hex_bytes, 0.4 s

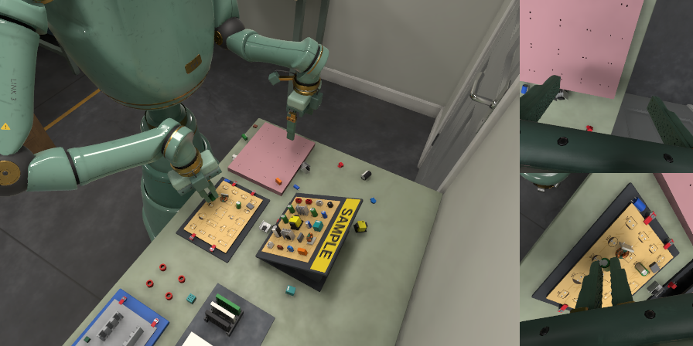R -115 734 506, 29 96 0, 85 -26 46, 11. L 124 688 727, 0 100 0, 51 0 86, 110. Base. Camera 1585, 1 79 62, 100 -1 0

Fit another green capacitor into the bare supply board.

7E17F57F3810A30A5BEBB800800800800800800000800800800
